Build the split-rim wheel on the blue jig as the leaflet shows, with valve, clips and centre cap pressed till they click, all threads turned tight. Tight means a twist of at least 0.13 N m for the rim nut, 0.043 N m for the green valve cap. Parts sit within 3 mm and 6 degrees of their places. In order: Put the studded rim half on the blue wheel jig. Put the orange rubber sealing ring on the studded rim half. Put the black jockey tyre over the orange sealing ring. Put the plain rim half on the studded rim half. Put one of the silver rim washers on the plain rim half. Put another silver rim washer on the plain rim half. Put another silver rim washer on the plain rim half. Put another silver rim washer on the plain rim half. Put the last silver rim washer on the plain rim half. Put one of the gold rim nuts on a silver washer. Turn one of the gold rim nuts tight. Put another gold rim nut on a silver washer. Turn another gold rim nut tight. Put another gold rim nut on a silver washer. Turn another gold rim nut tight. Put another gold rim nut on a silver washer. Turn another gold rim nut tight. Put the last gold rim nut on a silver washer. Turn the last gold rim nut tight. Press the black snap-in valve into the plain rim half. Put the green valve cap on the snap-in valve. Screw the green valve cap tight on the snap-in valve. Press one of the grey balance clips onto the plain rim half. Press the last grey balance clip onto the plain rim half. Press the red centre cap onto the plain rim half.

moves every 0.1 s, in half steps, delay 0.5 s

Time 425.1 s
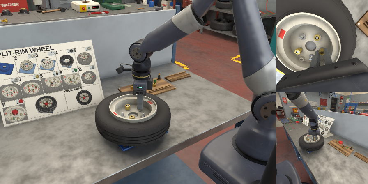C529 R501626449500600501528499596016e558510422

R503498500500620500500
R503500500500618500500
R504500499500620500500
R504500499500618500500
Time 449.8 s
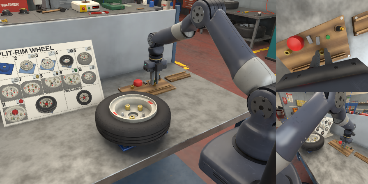C529 R520637528501600500587499549016e559538466

R470472417500406500500
R469478419500406500500
R469480419500404500500
R470484417500404500500
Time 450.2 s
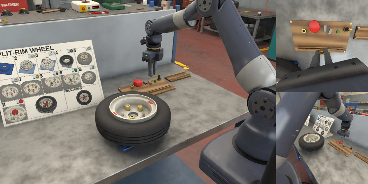C529 R515621517500600501555499583016e560527456

R470488417500404500500
R470490420500404500500
R471492422500404500500
R470494420498404501500
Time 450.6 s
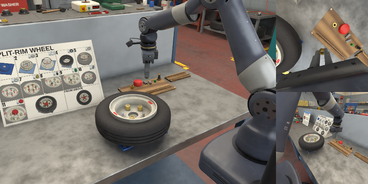C529 R507615497500600500478499597016e560518442

R470496417498404501500
R473498418500406500500
R473498418500404500500
R473500421500404500500
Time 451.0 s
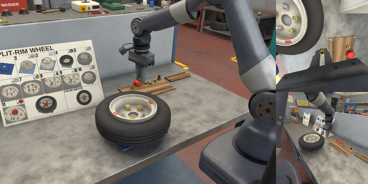C529 R501613481500600501424499565016e559514435

R473502421500404500500
R471504419498406501500
R472510423498414501500
R479516443498434501500
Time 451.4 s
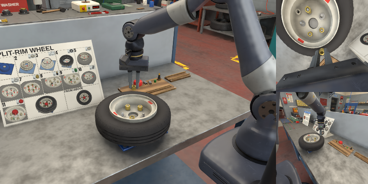C529 R494613463500600500400500498016e558512427

R489518466500458500500
R498512484500480500500
R502502496498494501500
R503498500
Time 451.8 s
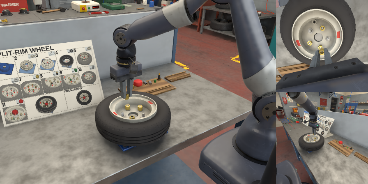C529 R488614446500600500426500433016e555511420

hold
hold
hold
hold
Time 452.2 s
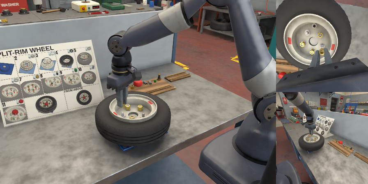C529 R485617439500600500447500415016e552512417

hold
R502508499
R503520498
R506524498
R507520500
R504512499
hold
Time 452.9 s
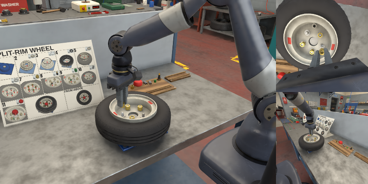C529 R485617439499600499447499415016e552512417

hold
hold
hold
hold
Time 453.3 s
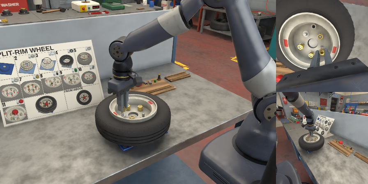C529 R486622439499600499447499415016e551513417

hold
R500498500
R497498502
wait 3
R502498499
hold
hold
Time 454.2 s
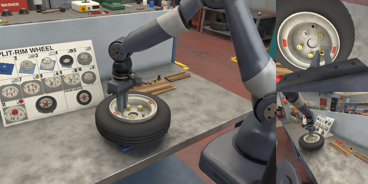C529 R485622439499600499447499415016e550514418

hold
R503500500
hold
R502506499
R502512499
R502514499
R500512500500500500500
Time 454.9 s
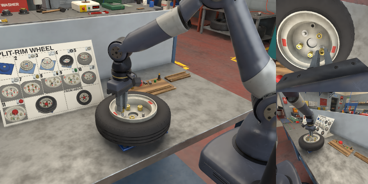C529 R485622439499600499447499415016e550514418

R500506500
hold
R500500500
hold
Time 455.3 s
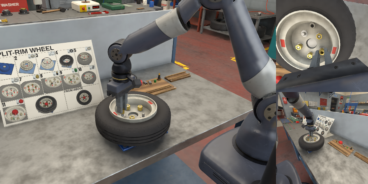C529 R485624439500600499447499415016e549515418

R500500500501508502500
R498500501500546500500
R498502501500586500500
R500502503501608502500
R500502503501612502500
R500502503501610502500
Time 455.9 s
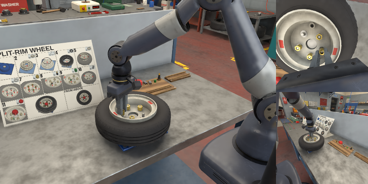C529 R485625439500600500445500417016e548515418

R500502500500612500500
R500502500500612500500
R500502500501614502500
R500502500500614500500
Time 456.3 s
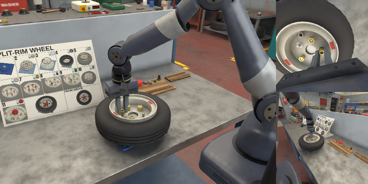C529 R485625439500600500407500464016e548515418

R500502500500612500500
R499500498500612500500
R499500498500612500500
R499502498501612502500
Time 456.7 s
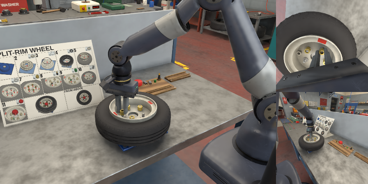C529 R485625439500600500411500545016e548515418

R499502498501612502500
R499502498498612501500
R499502498498612501500
R497502500500614500500
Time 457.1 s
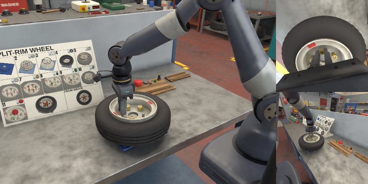C529 R484625439501600500474500596016e548515418

R497502500500612500500
R497502500500610503500
R497502500500612503500
R497502500501612502500
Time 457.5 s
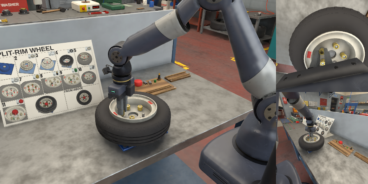C529 R484625439501600500554500584016e548515418

R497500500501612502500
R497502500501612502500
R496502501500612503500
R497500500500612503500
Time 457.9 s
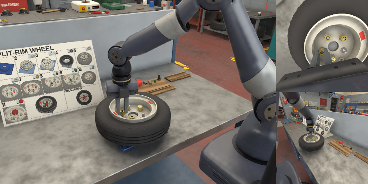C529 R484626439501600500600499506016e548515418

R497500500501612502500
R496500501500610500500
R496500501500604503515
R496500501500566503507
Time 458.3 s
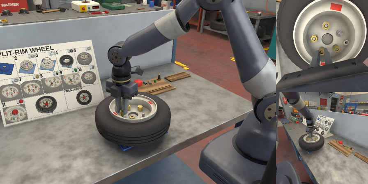C529 R484626439501600500572499430016e548515418

hold
R503498500500504500500
R504498502500492500500
R506498501500450500500
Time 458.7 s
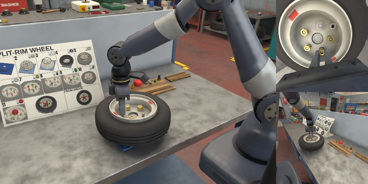C529 R484626439500600500499500400019e548516418

R506498501501406502500
R504498499501386502500
R502498499500380500500
R502500499500380500500
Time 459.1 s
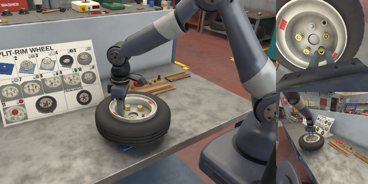C529 R484626439500600499489499401023e547516418

R502500499500380500500
R503498500500382500500
R503498500500382500500
R503498500500380500500
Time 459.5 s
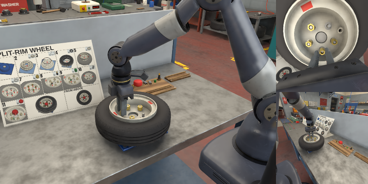C529 R484626439500600500563500423023e548515418

R501498502500380500500
R501498502500380500500
R500498500500382500500
R502498499500382500500
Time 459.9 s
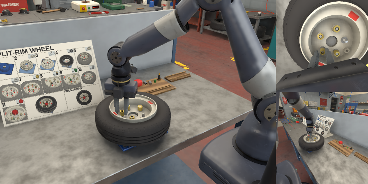C529 R484626439500600500600500491023e548515418

R504498499500380500500
R504498502500380500500
R504498502500380500500
R503498500500382500500
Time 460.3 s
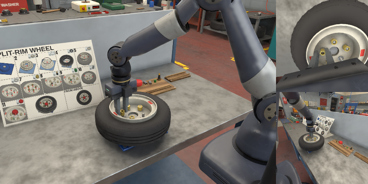C529 R483626439500600500569500572023e548515418

R503498500500382500500
R503500500500382500500
R503500500500382500500
R502500499500380500500
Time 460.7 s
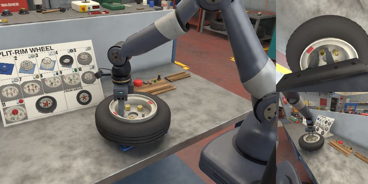C529 R484626439500600500486500599023e548515418

R502498499500380500500
R500498500500382500500
R501498502500390503488
R501498502500430503500
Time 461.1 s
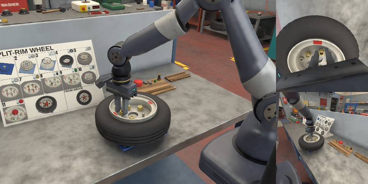C529 R484626439500600500414500552023e548515418

hold
R499498498500496500500
hold
R499498498500502500493
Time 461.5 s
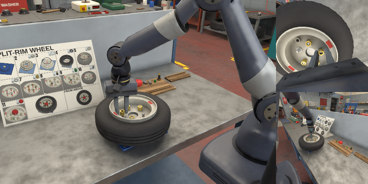C529 R484626439500600500406500466024e548516418

hold
hold
R499498498500550503500
R499498498500600503500
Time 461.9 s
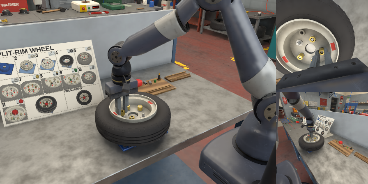C529 R485626439500600500415500447016e548515418

R499498498500620500500
R499498498500622500500
R498498497501622502500
R496498498500622503500
R496498498500622503500
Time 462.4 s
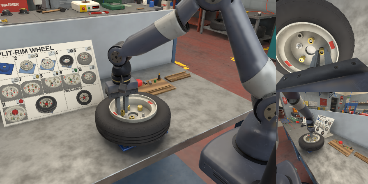C529 R485626439500600500405500469016e548515418

R496498498500622503500
R496498498500622503500
R497498500500622503500
R497498500501622502500
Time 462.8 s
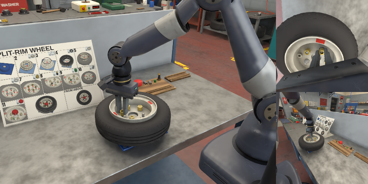C529 R485626439501600500423500564016e548515418

R497498500501622502500
R497498500500620503500
R497498500500620503500
R497498500501622502500
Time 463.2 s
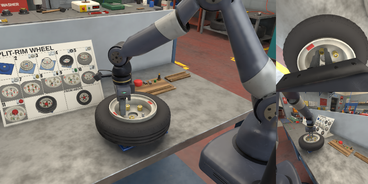C529 R484626439501600500491500600016e548515418

R498498501500622500500
R498498501501624502500
R498498501501622502500
R498498501501622502500
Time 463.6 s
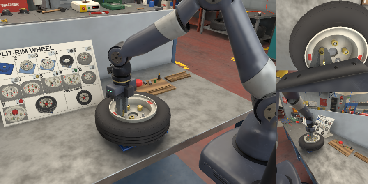C529 R484626439501600500579499561016e548515418

R500498503501622502500
R500496503501622502500
R501496502500620500500
R501496502500620500500
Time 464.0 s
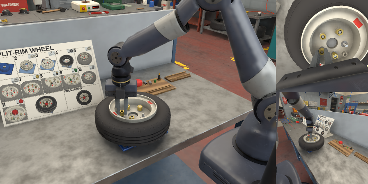C529 R484626439501600500599499486016e548515418

R501496502501612502514
R501496502501570502507
R503496500500524500500
hold
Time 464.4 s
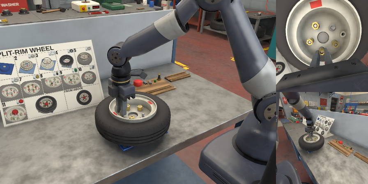C529 R484626439500600499550499414016e548516418

R504500499500490500500
R504500499500450500500
R503500500500406500500
R503500500500384500500
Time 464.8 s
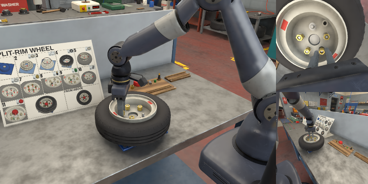C529 R484626439499600500488500401023e548515418

R503498500500380500500
R503498500500380500500
R501498502500380500500
R501500502498382501500
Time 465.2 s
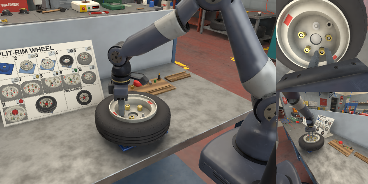C529 R484626439500600500513500401023e548515418

R502500499498382501500
R503500498500380500500
R503498498500380500500
R503498500500380500500
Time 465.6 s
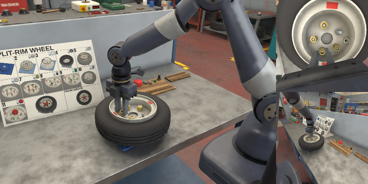C529 R484626439500600500591500459023e548516418

R504498502501382502500
R503498500500382500500
R503498500500380500500
R502498499500382500500
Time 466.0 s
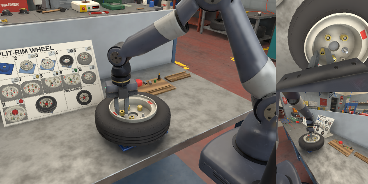C529 R484626439501600500594500535023e548516418

R502498499500380500500
R500498500500382500500
R503498500500380500500
R503498500500382500500
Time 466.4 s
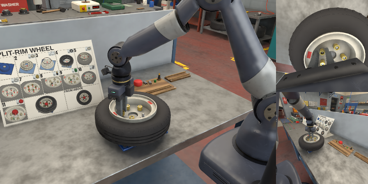C529 R484626439500600500531500595023e548515418

R503498500500380500500
R503498500498382501500
R503498500498380501500
R501498502501380502500
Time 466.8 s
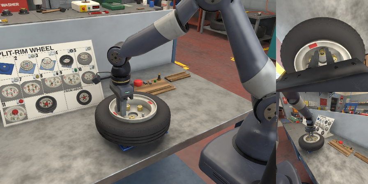C529 R484626438500600500445500584023e548516418

R501500502501388502488
R503500500500432500500
R501498502500476500500
hold
